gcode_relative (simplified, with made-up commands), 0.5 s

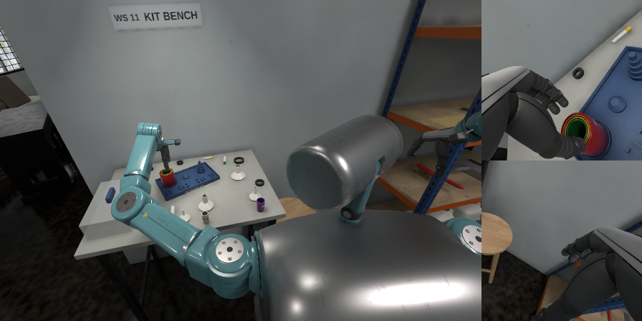R 415 -386 223, 0 0 -100, 100 0 0, 96, tips 15 -12 123, 21 106 124, 4 106 125. L 682 509 121, 0 0 -100, -98 -22 -1, 49, tips 16 -15 125, 22 -79 126, 4 -78 125. Base. Camera -119 222 616, 84 -3 -53, -7 -100 -4

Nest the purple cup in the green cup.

T2 G91 G1 X-45.3 Y-83.8 Z2.1 A0.2 B0.2 C-19.5 S49.2
